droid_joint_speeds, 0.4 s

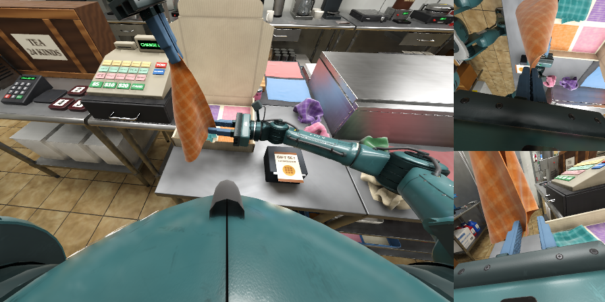R joints 55 36 -79 93 -12 28 -108, 476 46 151, 13 99 0, 99 -13 0, 28. L joints 141 30 -125 87 -29 81 116, 443 105 375, -9 -33 -94, 96 -27 0, 2. Torso joints 435. Base. Head 0 52. Camera 104 0 495, 62 0 -79, 0 -100 0

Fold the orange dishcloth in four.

[0.00, 0.00, 0.00, 0.00, 0.00, 0.00, 0.00, 1.00, 0.00, 0.00, 0.00, 0.00, 0.00, 0.00, 0.00, 1.00, 0.000, 0.000, 0.000, 0.000, 0.00, 0.00]
